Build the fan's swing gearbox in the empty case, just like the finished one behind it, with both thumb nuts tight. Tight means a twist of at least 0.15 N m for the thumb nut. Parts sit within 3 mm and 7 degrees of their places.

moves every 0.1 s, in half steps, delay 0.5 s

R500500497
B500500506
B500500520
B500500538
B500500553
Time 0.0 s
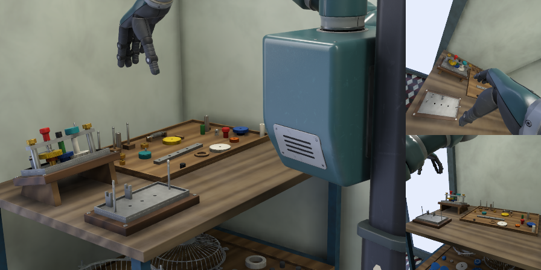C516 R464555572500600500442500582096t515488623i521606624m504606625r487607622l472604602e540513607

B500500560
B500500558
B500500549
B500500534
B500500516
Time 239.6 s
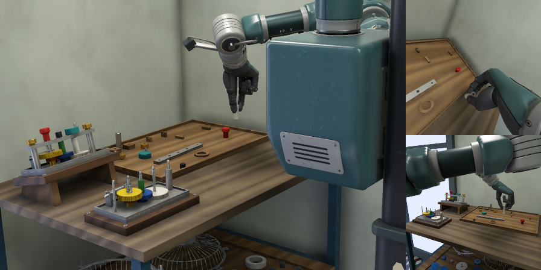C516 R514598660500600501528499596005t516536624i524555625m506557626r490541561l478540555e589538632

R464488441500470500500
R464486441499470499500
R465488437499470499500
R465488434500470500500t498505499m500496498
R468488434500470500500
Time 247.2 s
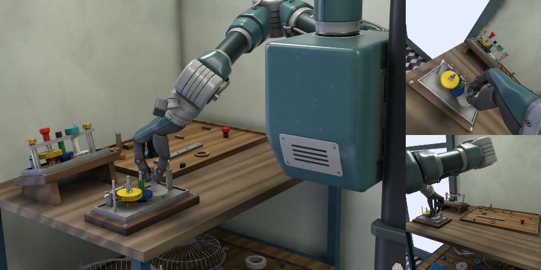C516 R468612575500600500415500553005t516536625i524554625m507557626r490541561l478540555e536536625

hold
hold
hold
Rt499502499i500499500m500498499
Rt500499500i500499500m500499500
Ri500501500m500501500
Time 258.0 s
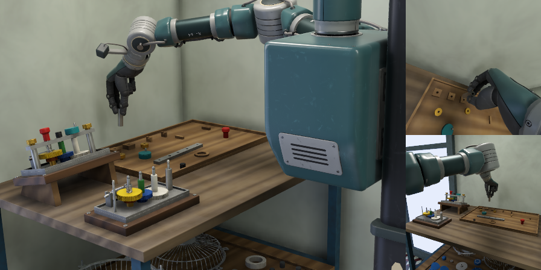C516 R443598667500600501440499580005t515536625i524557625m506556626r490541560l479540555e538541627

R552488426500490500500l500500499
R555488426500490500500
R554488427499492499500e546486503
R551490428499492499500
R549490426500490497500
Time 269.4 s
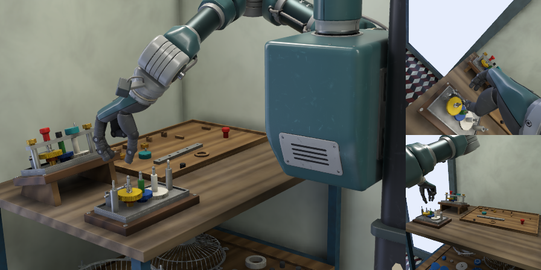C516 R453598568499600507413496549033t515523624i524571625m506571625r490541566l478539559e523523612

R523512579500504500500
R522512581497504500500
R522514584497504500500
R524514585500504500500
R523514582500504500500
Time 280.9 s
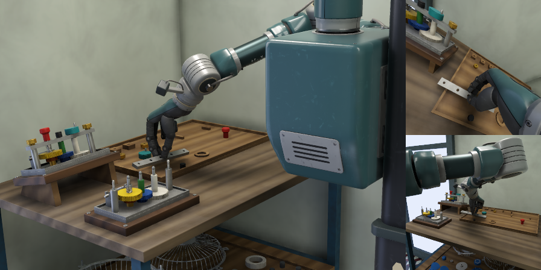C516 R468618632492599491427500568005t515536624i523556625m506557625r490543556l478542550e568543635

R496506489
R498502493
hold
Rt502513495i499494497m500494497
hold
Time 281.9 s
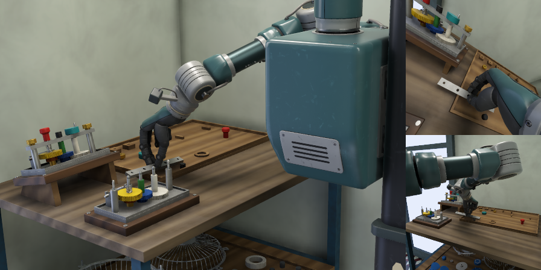C516 R465620624493599491427500568005t515536624i523555625m506557625r490543556l478542550e562544634

R501502499
R500498497
hold
hold
hold
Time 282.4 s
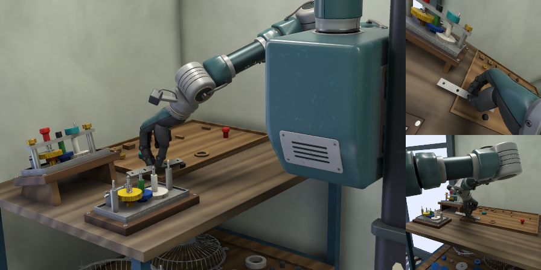C516 R465621624493599491427500568005t515536624i523555624m506556624r490543556l478542550e562544634

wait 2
Rt502512496i499496499m500496498l500500501
Rt501504498i500503500m500502499r500499503l501499503
Rt501492500i501512501m500511501r500499504l501497507
Rt500487501i501515501m500514501r500498508l500498504
Rt500485501i500513501m500513501r500499504l500499506
Rt500491501m500506500l500500504
Rt500497500i500502500r500500502l501499503
Rr500499503
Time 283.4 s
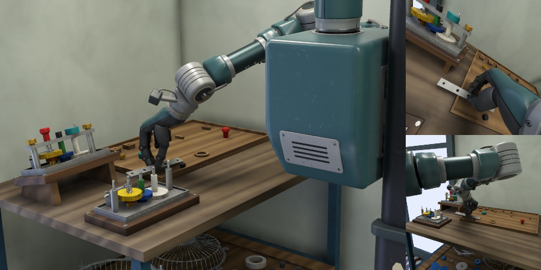C516 R465621624493599491427500568006t515536624i523556625m506557624r490543556l478542551e562544634

hold
hold
hold
hold
R501502496
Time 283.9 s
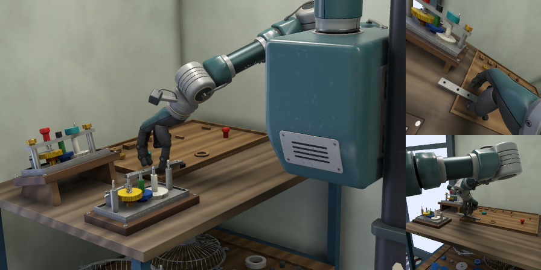C516 R465621624493599491427500568035t515522624i523571626m506571625r490541563l479539559e562544634

R501506496503498500500
R501510496507494498500
R501510493507494498500
R501506493507496498500
R501504496
R500502497
hold
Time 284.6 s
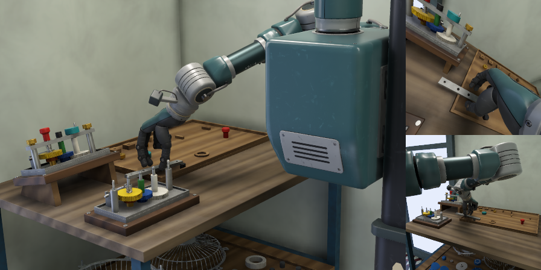C516 R465622624493599492426500568034t515522624i524571626m506571625r490540565l479539559e562545634

hold
Rt500501500i500498500m500499500
Rt500505500i500494500m500495500
R500500500
Rt500504500i500494500m500495500
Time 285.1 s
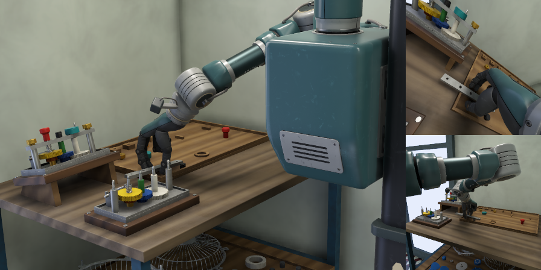C516 R465624623494600496424498565034t515522624i524571626m506571625r490540565l479539559e561545634

Rt500504500i500494500m500495500
Rt500504500i500494500m500495500
Rt500504500i500494500m500495500
Rt500504500i500494500m500495500
Rt500499500i500499499m500495500
Rt500501500i499497499m501500500
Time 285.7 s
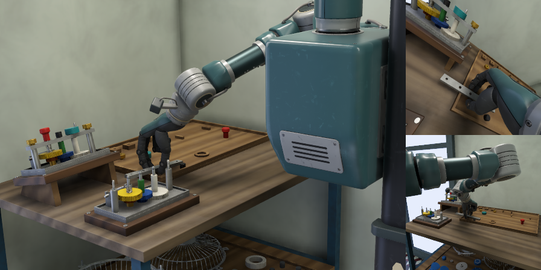C516 R465624623494600496424498565024t515527624i524565626m506566625r490540565l479539559e561545634

Rt500507498i499496498m500499499
Rt501513497i499494499m500498498r500501498l500501498
Rt501515496i499492498m499495498r500500497l501500497
Rm500494497
Rr500500497l501500497
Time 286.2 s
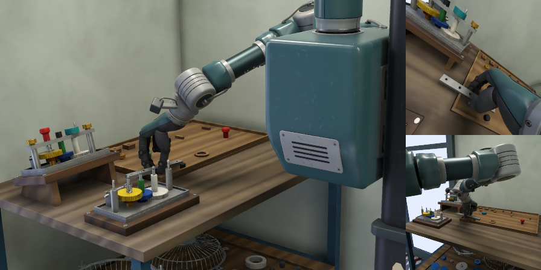C516 R465624623494600496424498565015t515529625i524559626m506560626r490540565l479539559e561545634

Rt502513496i498492497r500500497
Rl500500497
Rm499494498r499500497l500500498
hold
Rr500501497l500501498
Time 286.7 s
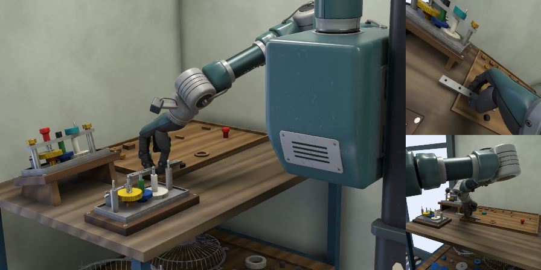C516 R465624623494600496424498565013t515531624i524558626m506560625r491540563l479539557e561545634

R500494497
R500488497
R500482497
R500480497r499501499l500501499
R500478497
R499476499
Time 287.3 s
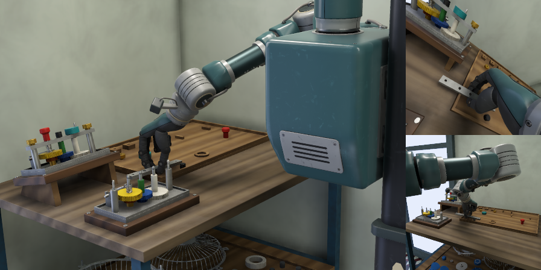C516 R465624623494600496424498565013t515531624i524558626m506560625r490540558l479540553e561545634

R499484499
R500494497r500502499l500501500
hold
hold
R500490497
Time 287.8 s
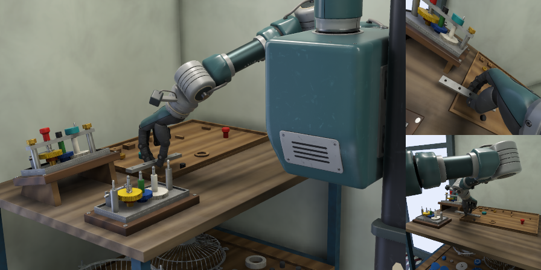C516 R465619623494600496424498565013t515531624i524558626m506560625r490541556l478541551e561543634

R500482494
R501474496
R501466499
R501456499
R500448497501500499500
R501440493501502499500
R500440484501502499500e501466493
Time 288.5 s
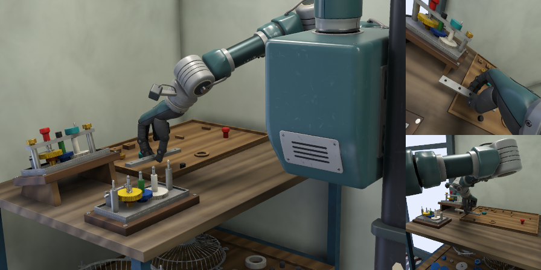C516 R465616623494600496424498565013t515531624i524558626m506560625r490543556l478542551e562542634

R501454466503502497500
R500470446503502497500
R496486435503502497500
R495492434503504500500
R496494432
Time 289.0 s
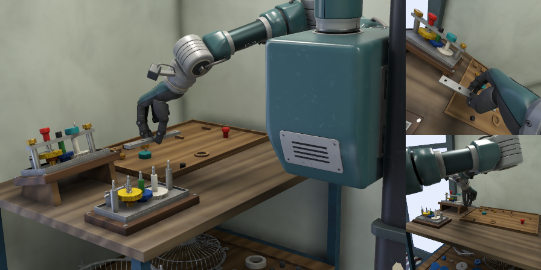C516 R465604623494600497425498566013t515531624i524558626m506560625r490543556l478542551e564536633

R500494428501502499500
R498494426503502497500
R498494426503502497500
R499494429e450482477
R499496432501502499500
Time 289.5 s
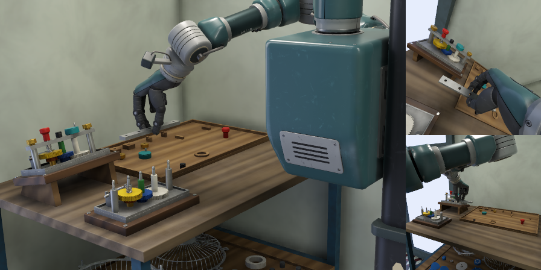C516 R464597610496600499426498568013t515531624i524558626m506560625r490543556l478542551e558530631

R497496431
R497496431
R500494433
R500496436t503514496
R500506446
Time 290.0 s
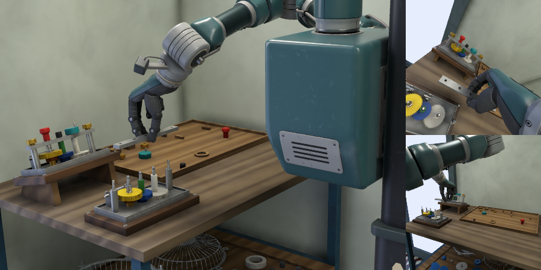C516 R464595591497600501428497569013t515531624i524558626m506560625r490543556l478542551e545526626

R499518459
R500526476
R501528490
R500524497
R500518497
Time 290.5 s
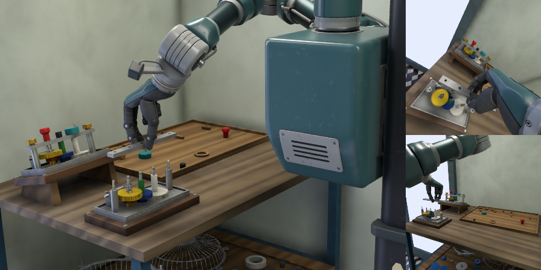C516 R464594574498600501428497569013t515531624i524558626m506559625r490543556l478542551e532523619

hold
hold
hold
R499500499
R497502500500496500500
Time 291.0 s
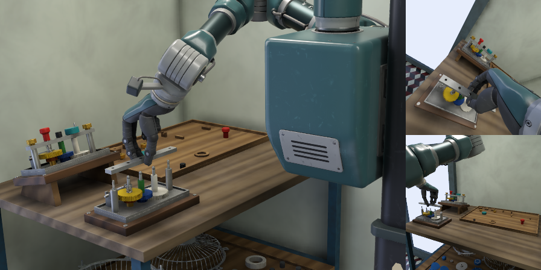C516 R463601568498600501428498569013t515531624i524558626m506559625r490543556l478542551e526526616

R497504500
R500506500499496501500
R500508500
R500506500
hold
R500500497
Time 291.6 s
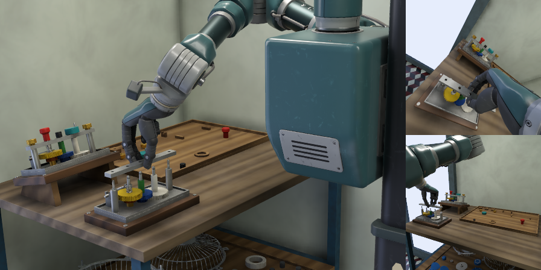C516 R463602568498600501427498568013t515531624i524558626m506559625r490543556l478542551e526527616

hold
hold
hold
hold
R500500497
R503502497
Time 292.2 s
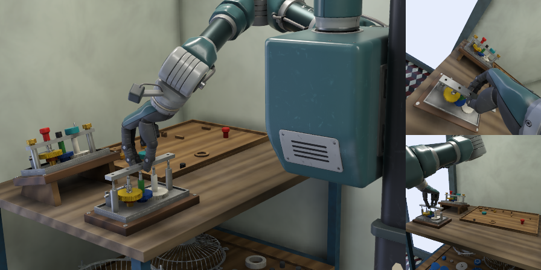C516 R463604569497600500426498567013t515531624i524558626m506559625r490543556l478542551e526528617

R503504497t501514496m500495498
R500502497
R500502497
hold
R503502497
R501504499
hold
R501502499
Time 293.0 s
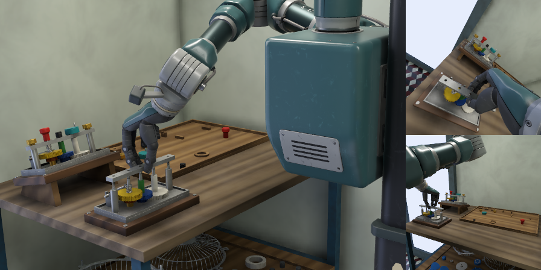C516 R463604569497600500426498567013t515531624i524558626m506559625r490543556l478542551e526529617

R501504499
hold
R500498497
hold
R501498499
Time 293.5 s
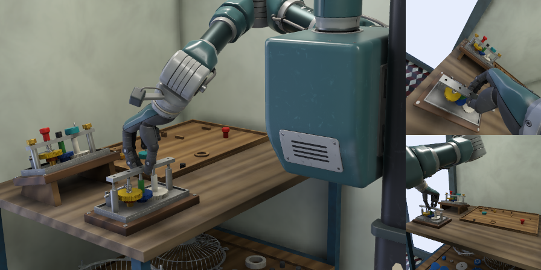C516 R463605569497600500426498567013t515531624i524558626m507559625r490543556l478542551e526529617

hold
hold
hold
hold
hold
R499498499500502500500
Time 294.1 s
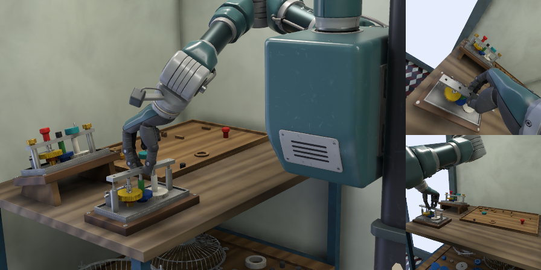C516 R463605569497600500426498567013t515531624i524558626m507560625r490543556l478542551e526530617

hold
R499500499
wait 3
R500500497501502499500
hold
R498500496503500497500
R498502496
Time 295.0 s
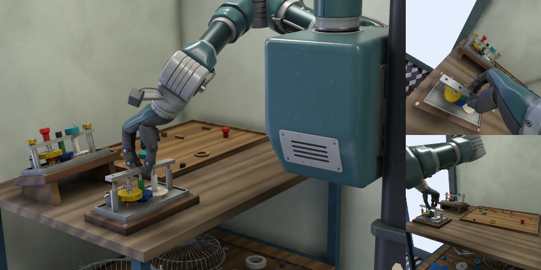C516 R463606569497600500427498568013t515531624i524558626m507559625r490543556l478542551e526530617

R500502497504500498500i499493498
R500502497504500498500
R500500497
R500502497503500497500
hold
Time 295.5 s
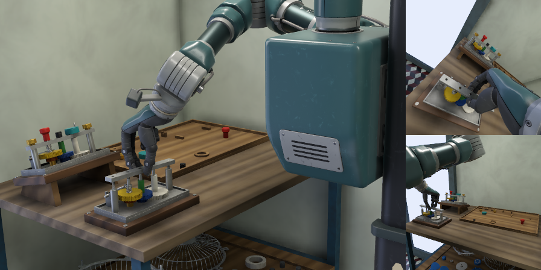C516 R463606569499600501427498568013t515530624i524558626m507559625r490543556l478542551e525530617

hold
R500500497503500500500
hold
hold
hold
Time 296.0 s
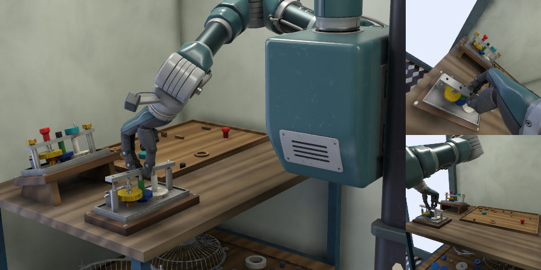C516 R463606569501600504427498568013t515531624i524558626m507560625r490543556l478542551e523529615

R500500497
R500502497
R500504497
R501504499
R501504499
R501506499
hold
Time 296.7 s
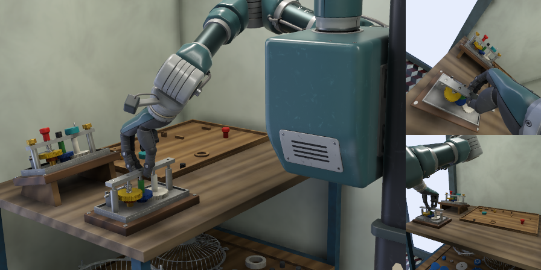C516 R463607569501600505427497568013t515530624i524558626m507559625r490543556l478542551e523529615

R503504497
R503504497
R501504499
hold
R501502499
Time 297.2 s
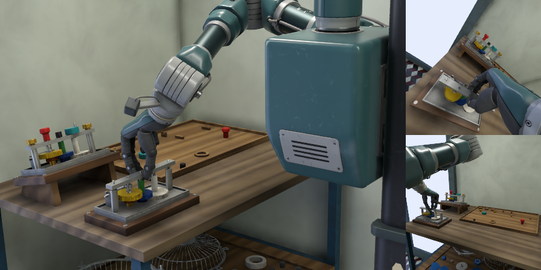C516 R463608569501600505427497568013t515530624i524558626m507559625r490543556l478542551e522530615

hold
R500502497
hold
hold
Rt502511497i499495498m499496498
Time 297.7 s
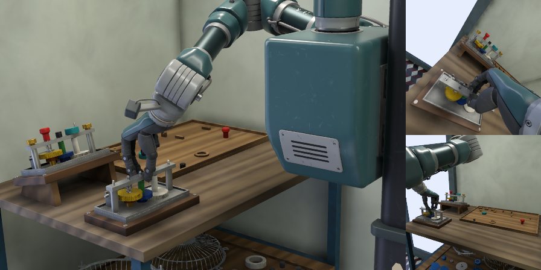C516 R463609569501600505427497568013t515531624i525558626m507559625r490543556l478542551e522531615

Rt500504499i500498499m500499499
Rt500499500i500501500m500501500
Rt500499500i500501500m500501500
Rt500498500i500502500m500502500
Rt500498500i500503500m500503500
Rt500494500i500507500m500506500r500499501l500499501
Rt500491500i499512500m500510500r500499502l500500503
Rt500494500r500498506l500499504
Rr500499504l501497504
Rr500497504l501498505
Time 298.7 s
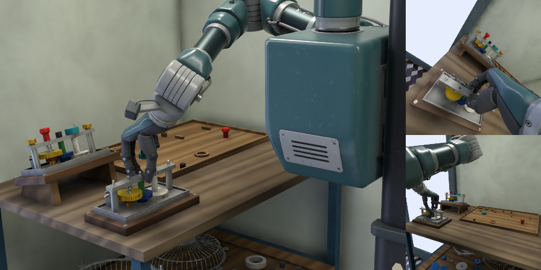C516 R463609569501600505427497568017t515529624i525560626m506561625r490543556l478542551e522531615

Rt500501500r500499505
hold
Rl500500502
Rr500500502
R500492497r500500501
